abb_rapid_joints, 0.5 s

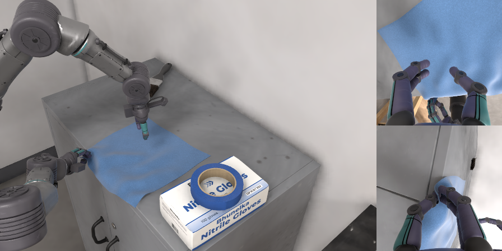R joints 88 -22 62 93 10 35 -85, 202 259 9, 19 85 -50, 11 48 87, 0, tips 0 -4 98, 8 4 98, -8 4 98. L joints 140 4 -17 97 -4 -41 101, 350 305 75, -1 18 -98, 40 -90 -17, 26, tips 0 19 96, 8 -18 97, -8 -18 97. Torso joints 336. Camera 533 -398 662, -8 78 -62, 99 10 1
T_ROB_R: MoveAbsJ [87.7,-22.2,61.9,92.9,10.3,34.6,-84.6], vmax, fine, tool0;
T_ROB_R: g_MoveTo 0.0;
T_ROB_R: Set_thumb [0.0,-3.6,97.6];
T_ROB_R: Set_index [7.6,4.0,98.3];
T_ROB_R: Set_middle [-7.6,4.0,98.1];
T_ROB_L: MoveAbsJ [140.2,4.2,-17.0,97.0,-3.7,-41.5,100.6], vmax, fine, tool0;
T_ROB_L: g_MoveTo 26.1;
T_ROB_L: Set_thumb [0.0,19.4,95.8];
T_ROB_L: Set_index [7.6,-17.8,96.8];
T_ROB_L: Set_middle [-7.6,-18.1,96.9];
Set_torso [336.2];

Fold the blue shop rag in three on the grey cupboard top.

T_ROB_R: Set_thumb [0.0,14.9,87.2];
T_ROB_R: Set_index [7.6,-11.2,90.6];
T_ROB_R: Set_middle [-7.6,-10.5,90.7];
T_ROB_L: MoveAbsJ [136.8,17.4,-24.2,87.4,-0.1,-45.2,100.5], vmax, fine, tool0;
T_ROB_L: g_MoveTo 26.2;
T_ROB_L: Set_thumb [0.0,19.7,95.9];
T_ROB_L: Set_index [7.6,-18.3,97.0];
T_ROB_L: Set_middle [-7.6,-18.6,97.0];
